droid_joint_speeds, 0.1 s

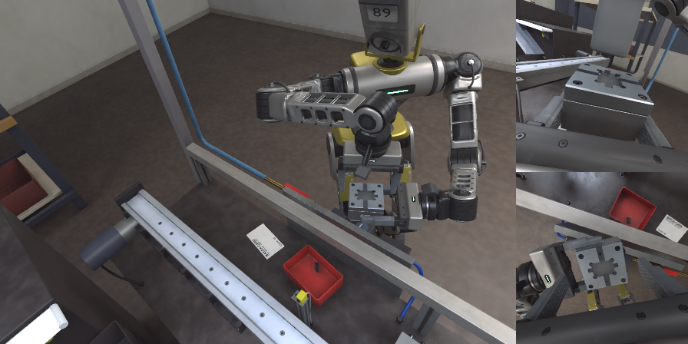R joints 121 34 -97 79 -66 105 61, 475 -183 380, 0 1 -100, -25 -97 -1, 101. L joints 51 -8 -29 68 -84 74 -61, 465 -176 296, -24 -97 -9, -97 24 0, 80. Torso joints 361. Camera 962 -363 967, -70 -9 -71, 4 99 -16

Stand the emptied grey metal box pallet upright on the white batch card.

[-0.13, 0.11, -0.04, 0.23, -0.09, -0.17, 0.07, 0.08, 0.00, 0.00, 0.00, 0.00, 0.00, 0.00, 0.00, 0.37, 0.000]
